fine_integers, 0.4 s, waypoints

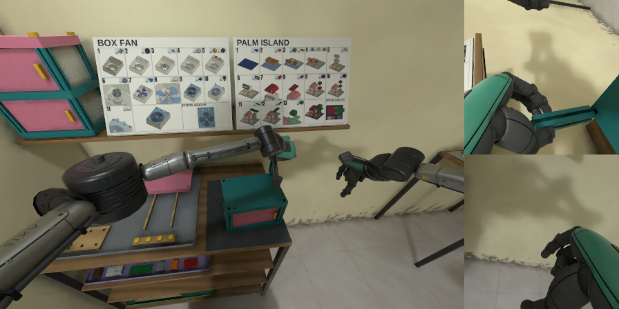R 439 -436 992, 3 6 -100, 92 -39 0, 44, tips 15 6 125, 15 87 125, 6 43 75, -10 40 66, -21 39 60. L 549 -224 1047, 65 7 -75, -8 100 2, 14, tips 15 -31 124, 24 -61 125, 7 -60 125, -10 -43 56, -22 -42 51. Base. Head -6 36. Camera 102 -9 1423, 78 -9 -61, -11 -99 0
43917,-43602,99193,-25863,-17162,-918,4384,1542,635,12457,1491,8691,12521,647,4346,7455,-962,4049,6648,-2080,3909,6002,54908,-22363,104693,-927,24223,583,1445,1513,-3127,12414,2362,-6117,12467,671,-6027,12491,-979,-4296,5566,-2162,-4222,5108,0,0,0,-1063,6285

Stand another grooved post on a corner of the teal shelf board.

43918,-43596,99192,-25858,-17165,-917,4419,1527,639,12460,1479,8748,12526,649,4349,7462,-966,4056,6648,-2068,3905,6001,54926,-22415,104128,-786,24335,670,31,1663,-4847,11834,2265,-5510,12244,595,-5076,12045,-996,-4231,5597,-2126,-4226,5121,1,-2,1,-1062,6283
